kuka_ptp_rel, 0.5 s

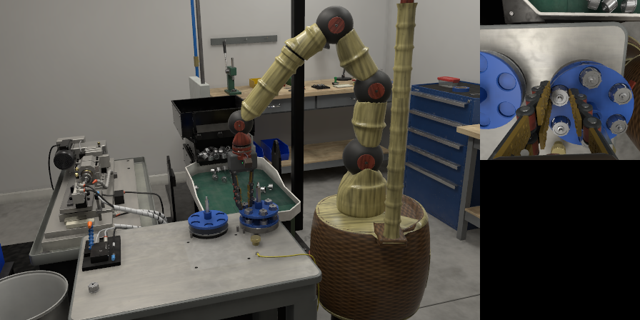R joints -1 -6 27 119 0 40 69, 426 7 85, -1 0 -100, -93 -37 1, 26. Torso joints 161. Base. Camera 275 1406 690, 11 -95 -31, -99 -10 -4

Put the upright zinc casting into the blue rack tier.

PTP_REL {A1 -0.07, A2 0.17, A3 0.10, A4 -0.07, A5 0.00, A6 -0.18, A7 0.05}
GRIP(40.7)
